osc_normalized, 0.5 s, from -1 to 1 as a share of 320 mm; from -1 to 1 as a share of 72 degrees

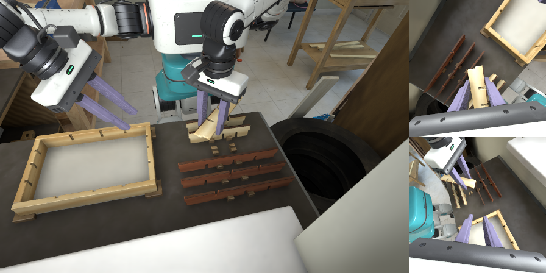R 429 -266 217, 1 54 -84, 82 -48 -30, 30. L 437 -64 157, -1 -1 -100, -72 -69 1, 43. Base. Camera 823 -205 576, -63 21 -75, 26 96 5

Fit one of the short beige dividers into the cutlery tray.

[-0.019, 0.158, -0.013, 0.294, 0.198, -0.211, 0.53, 0.040, 0.043, 0.115, 0.006, -0.004, 0.409, 0.49, 0.000, 0.000, 0.000]
